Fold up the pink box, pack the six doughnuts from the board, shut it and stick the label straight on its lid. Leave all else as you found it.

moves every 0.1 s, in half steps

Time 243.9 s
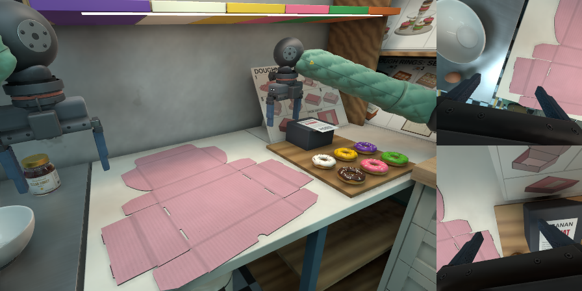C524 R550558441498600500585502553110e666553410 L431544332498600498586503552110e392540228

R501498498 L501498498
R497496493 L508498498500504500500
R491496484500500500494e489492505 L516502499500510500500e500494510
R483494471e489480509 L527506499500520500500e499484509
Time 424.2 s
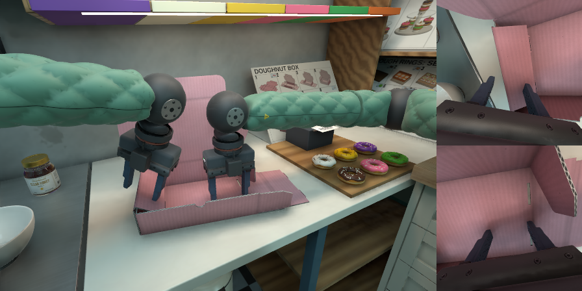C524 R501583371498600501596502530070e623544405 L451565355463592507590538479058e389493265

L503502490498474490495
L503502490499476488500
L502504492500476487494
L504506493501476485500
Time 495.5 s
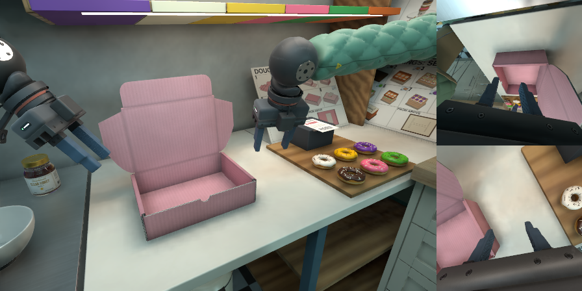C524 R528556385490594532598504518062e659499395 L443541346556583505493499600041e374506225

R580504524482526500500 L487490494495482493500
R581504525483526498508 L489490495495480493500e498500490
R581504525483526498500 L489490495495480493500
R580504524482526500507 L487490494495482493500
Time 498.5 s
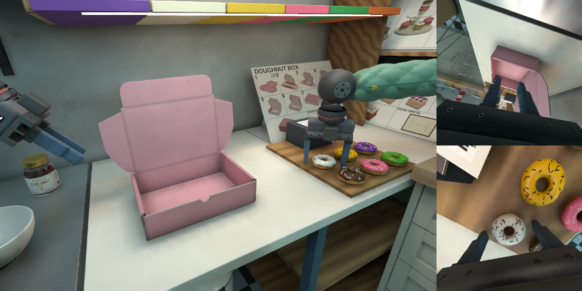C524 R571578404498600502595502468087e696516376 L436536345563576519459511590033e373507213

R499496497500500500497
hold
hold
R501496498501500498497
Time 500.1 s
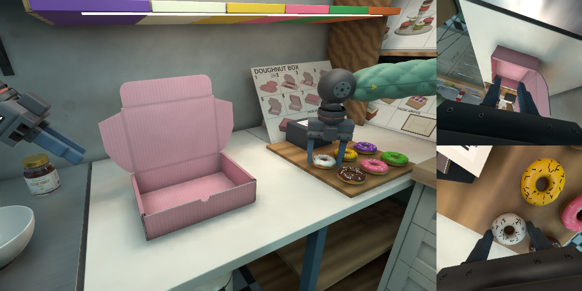C524 R571578404498600502595502468067e696516376 L436536345563576519459511591033e373507213

hold
R499496497500500500497
R499496497
R501496498500500500497
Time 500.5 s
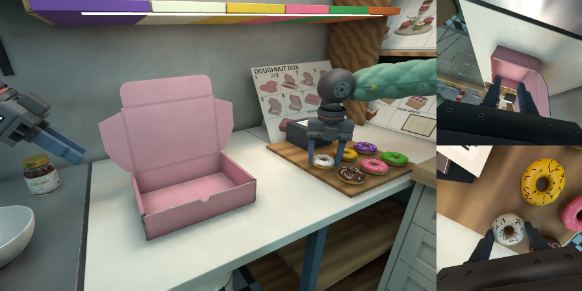C524 R571578404499600502595502468061e696516376 L436536345563576519459511591033e373507213

hold
R501498498500500500497
R499498497
R499496497500500500497
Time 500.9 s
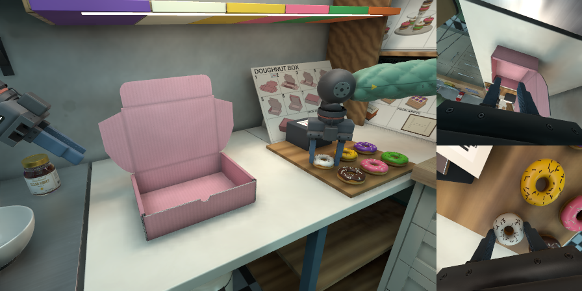C524 R571578404499600502595502468053e696516376 L436536345563576519459511591033e373507213

hold
R501498498500500500497
hold
R501498498500500500497
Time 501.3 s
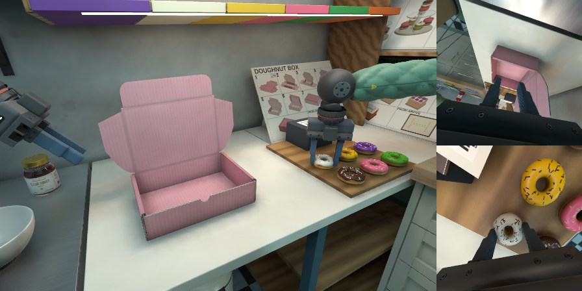C524 R571578404499600501595502468049e696516376 L436536345563576519459511591033e373507213

hold
R499496497502500501497
hold
R501496498500500500497
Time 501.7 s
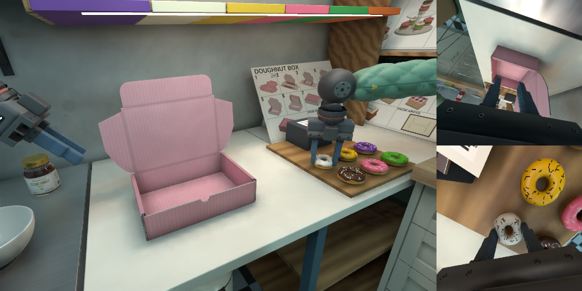C524 R571578404498600502595502468045e696516376 L436536345563576519459511591033e373507213

R501498498
R499498497500500500497
hold
R501496498500500500497
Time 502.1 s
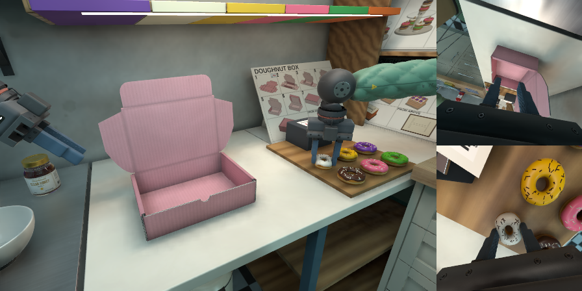C524 R571578404498600502595502468041e696516376 L436536345563576519459511591033e373507213

hold
R501498498
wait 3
R499496497501500498517
hold
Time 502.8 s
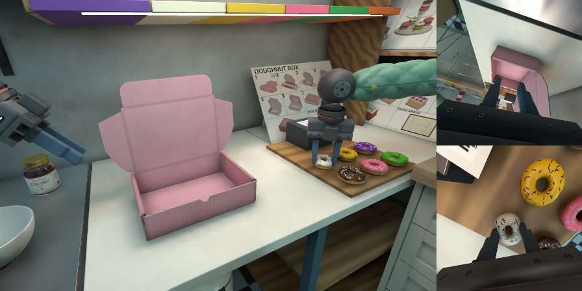C524 R571578404498600501595502468041e696516376 L436536345563576519459511591033e373507213

hold
R501498498
R501498498500500500497
hold
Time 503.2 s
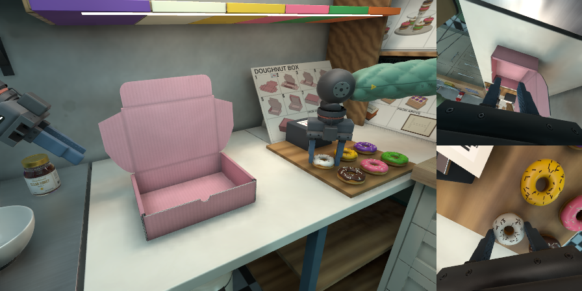C524 R571578404499600502595501468059e696516376 L436536345563576519459511591033e373507213

hold
R501496498502500501509
hold
hold
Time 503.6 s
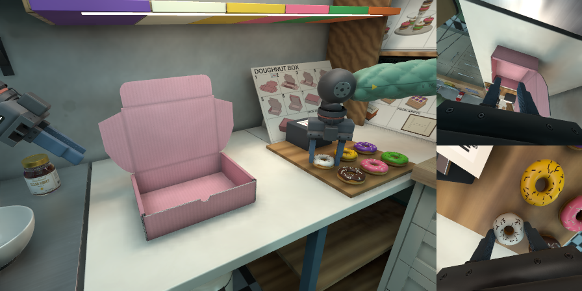C524 R571578404499600502595502468058e696516376 L436536345563576519459511591033e373507213

R499498497
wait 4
R501496498500500500497
R501496498500500500496
R499496497500500500508
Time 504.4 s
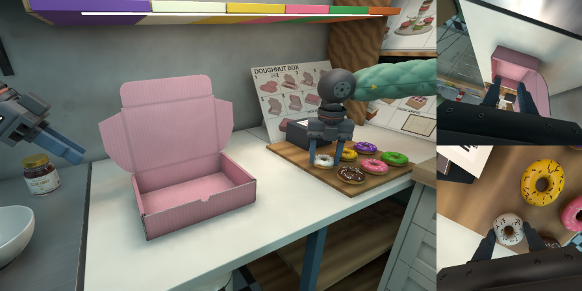C524 R571578404499600502595502468054e696516376 L436536345563576519459511591033e373507213

hold
R501496498
R501490498
R501482498500500500497
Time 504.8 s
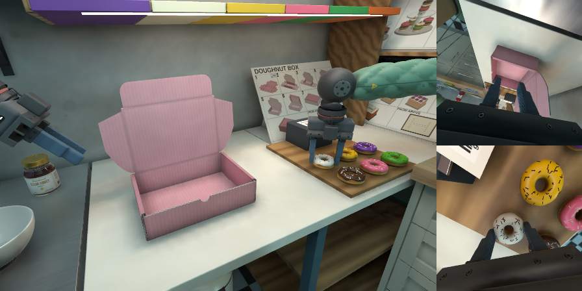C524 R571577404499600502595502468056e696516376 L436536345563576519459511591033e373507213

R501474498
R499468497500500500496
R497466496
R497472496
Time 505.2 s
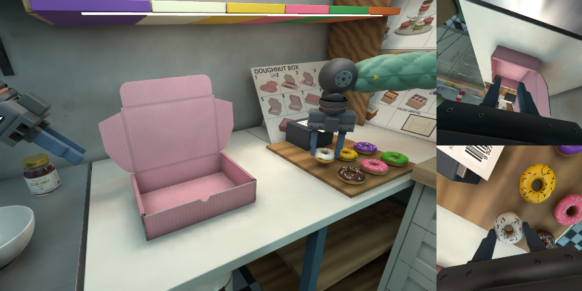C524 R571571404499600502595502468053e696515376 L436536345563576519459511591033e373507213

hold
hold
R502498496500500500505
hold
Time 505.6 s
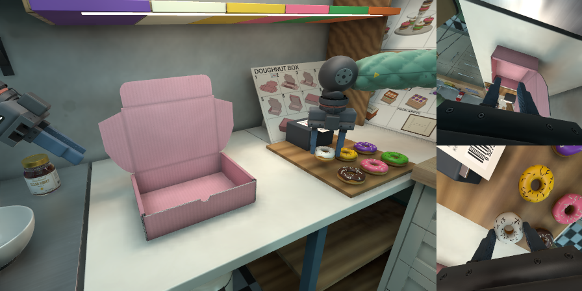C524 R571570404499600502595502468058e696515376 L436536345563576519459511591033e373507213

R501496498
R499496497500500500497e489494508
R499496497
hold
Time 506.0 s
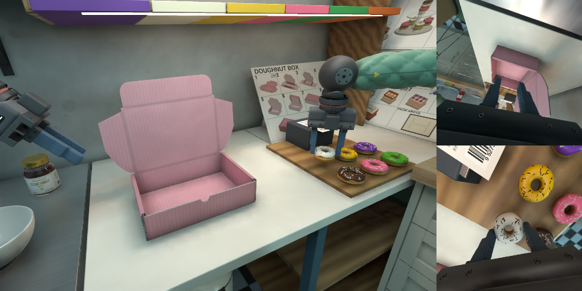C524 R571570404499600502595502468055e696514376 L436536345563576519459511591033e373506213

R501498498500502500497
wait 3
R499496497
hold
R499496497500498500505
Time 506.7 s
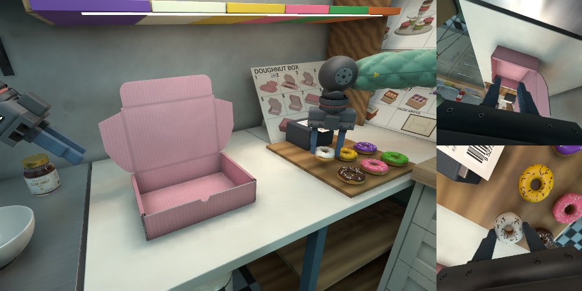C524 R571570404499600502594502467053e696514376 L436536345563576519459511591033e373506213

R496490496
R483478494500496500500
R465462489500492500497
R445450484500488500500e446468538
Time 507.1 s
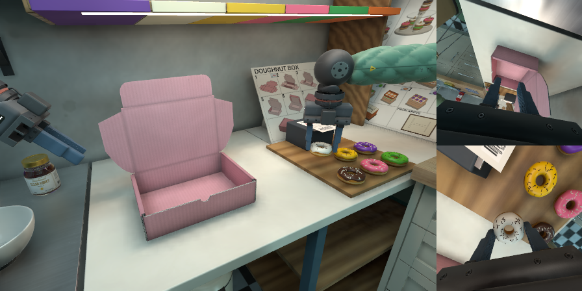C524 R568567403498600501596502470058e693513378 L436536345563576519459511590033e373506213

R431448481500484500500
R423456480500482500497
R418470477500480500500
R413482477502478501500e409472549
